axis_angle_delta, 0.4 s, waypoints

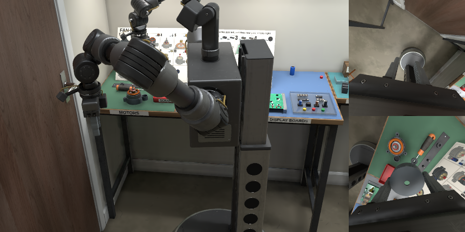R 362 -515 203, 0 -1 -100, 60 -80 1, 82. L 428 282 303, 0 0 -100, 14 -99 0, 39. Base. Camera 130 1324 962, 4 -86 -51, -100 -2 -4

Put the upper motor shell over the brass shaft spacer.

right position: -0.1 -0.2 0.0; rotation: 0.70 -0.70 -0.15 0.1; gripper: 7.0
left position: 0.0 -0.2 0.0; rotation: 0.91 -0.40 0.11 0.5
base: 0.0 0.0 1.6
